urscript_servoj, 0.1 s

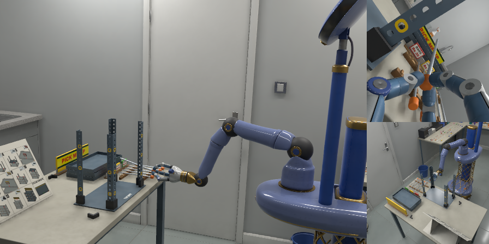R joints 15 75 6 85 -16 -72 59, 781 -77 71, 100 3 5, 0 -87 50, 10, tips 0 -14 146, 9 5 145, -12 9 146. Torso joints 589. Base. Camera 7 1725 738, 32 -93 -20, -94 -33 3
servoj([0.2632, 1.3122, 0.1132, 1.4897, -0.2838, -1.2640, 1.0363])
rq_move(237)
set_thumb([0.000, -0.014, 0.146])
set_index([0.009, 0.005, 0.145])
set_middle([-0.012, 0.009, 0.146])
set_torso([0.589])
set_base([0.000, 0.000, 0.0000])

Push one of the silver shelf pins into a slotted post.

servoj([0.2734, 1.2827, 0.1132, 1.5735, -0.2863, -1.3084, 1.0278])
rq_move(203)
set_thumb([0.000, 0.015, 0.126])
set_index([-0.023, -0.012, 0.117])
set_middle([0.022, -0.015, 0.113])
